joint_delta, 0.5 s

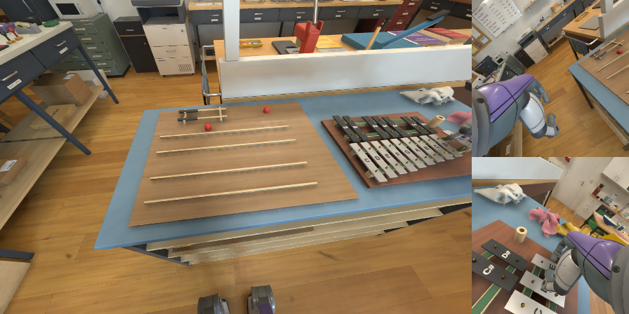R joints 95 80 -71 53 56 -64 72, 422 -758 49, 8 0 -100, 3 -100 1, 10, tips 18 29 107, 18 63 108, 7 45 63, -10 43 56. L joints 146 97 -83 114 90 -87 16, 401 437 263, 0 0 -100, -100 1 0, 16, tips 17 -25 107, 18 -69 108, 6 -44 74, -10 -41 66. Torso joints 398. Base. Head -8 52. Camera 172 -11 410, 61 -9 -79, -14 -99 0

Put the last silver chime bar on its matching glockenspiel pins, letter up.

R488498497498503512508490t500507497i502492497m500500500r500499501 Lt500500500m500500500r500500500 B500500500
